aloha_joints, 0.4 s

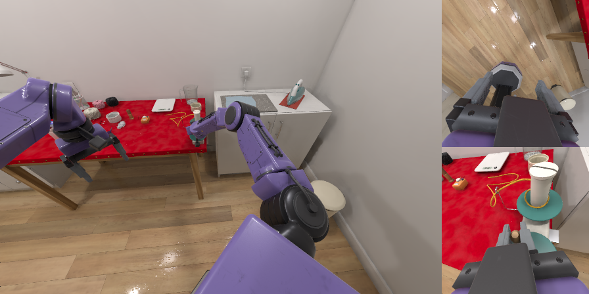R joints 108 36 15 62 28 19 -61, 732 -527 824, 76 -35 -54, -42 -91 -1, 22. L joints 120 -6 69 50 91 112 -165, 550 -58 1043, 0 0 -100, 0 -100 0, 94. Torso joints 675. Camera 105 -62 1395, 46 -55 -69, -77 -64 0
[2.088, -0.106, 1.206, 0.880, 1.582, 1.963, -2.883, 1.00, 1.887, 0.629, 0.270, 1.091, 0.494, 0.336, -1.059, 0.23, 0.675]

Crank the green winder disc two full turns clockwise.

[2.091, -0.104, 1.207, 0.886, 1.582, 1.962, -2.878, 1.00, 1.892, 0.664, 0.267, 1.089, 0.469, 0.314, -1.058, 0.20, 0.675]
